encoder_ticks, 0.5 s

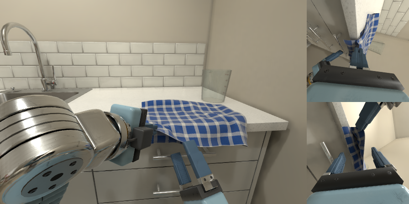R joints -40 50 55 112 -29 -61 75, 77 365 869, -21 78 59, 15 -57 81, 80. L joints -4 -67 26 102 -59 102 -58, -3 385 929, 51 78 -37, 20 31 93, 2. Torso joints 137. Camera -22 95 1087, 9 95 -29, 100 -9 0
1591,2613,2678,3323,1714,1358,2900,80,2000,1280,2343,3214,1371,3208,1392,2,137

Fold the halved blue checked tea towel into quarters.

1591,2613,2678,3323,1715,1358,2900,80,2000,1285,2331,3211,1352,3200,1388,0,137
